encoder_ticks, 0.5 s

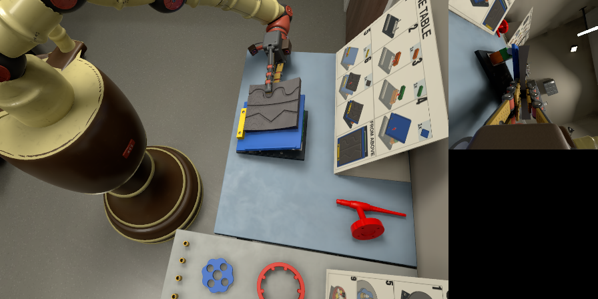R joints -49 69 38 27 -61 114 71, 577 286 73, 20 -98 -3, -32 -9 94, 10. Torso joints 258. Camera 719 -203 793, -26 34 -91, 93 35 -13
1496,2834,2481,2350,1355,3349,2854,10,258

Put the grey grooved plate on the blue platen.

1494,2833,2485,2353,1358,3348,2858,26,258
